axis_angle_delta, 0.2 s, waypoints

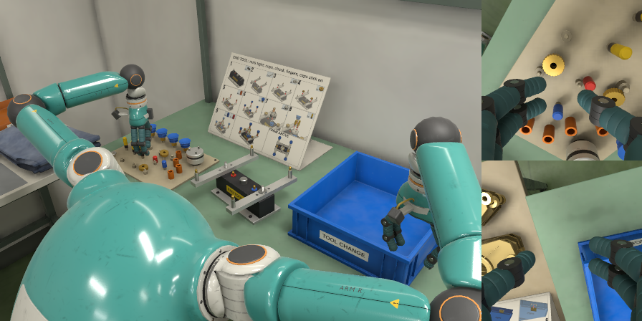R 368 -380 184, 0 0 -100, 15 99 0, 51, tips 0 -34 145, 12 34 147, -12 34 147. L 381 496 78, 0 -1 -100, 80 60 -1, 29, tips 0 24 145, 12 -23 147, -12 -22 147. Camera -286 -602 774, 60 61 -52, 69 -72 -4

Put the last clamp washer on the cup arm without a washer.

right position: 0.0 0.0 0.0; rotation: -0.71 0.71 0.02 0.1; thumb: 0.0 0.0 0.0; index: 0.0 0.0 0.0; middle: 0.0 0.0 0.0
left position: -1.1 5.8 -1.3; rotation: 0.08 0.04 1.00 11.5; gripper: 2.9; thumb: 0.0 -0.1 0.0; index: 0.0 0.1 0.0; middle: 0.0 0.0 0.0
